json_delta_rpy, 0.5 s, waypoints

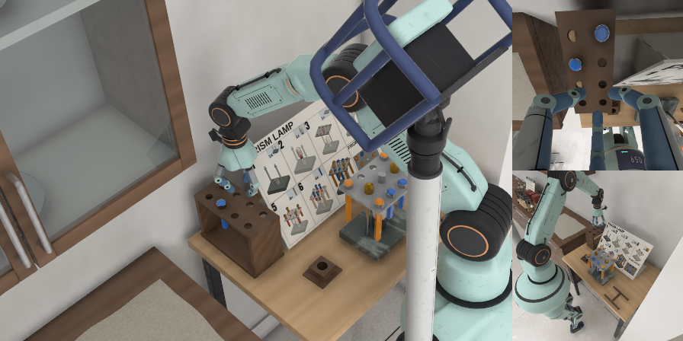R 528 209 995, -1 -1 -100, -43 -90 1, 39, tips 0 -28 147, 23 13 146, -24 14 146. Base. Camera -539 819 2231, 61 -38 -70, -59 -80 -9

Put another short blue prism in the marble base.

{"arm": {"position": {"x": 39.4, "y": 43.9, "z": -20.6}, "rotation": {"roll": 0.3, "pitch": -0.4, "yaw": 0.0}, "grip": 0.28, "thumb": {"thumb_x": 0.0, "thumb_y": -0.2, "thumb_z": 0.1}, "index": {"index_x": 0.3, "index_y": 0.1, "index_z": 0.1}, "middle": {"middle_x": -0.3, "middle_y": 0.1, "middle_z": 0.1}}, "base": {"forward": -0.1, "left": 0.0, "turn_left": 0.0}}
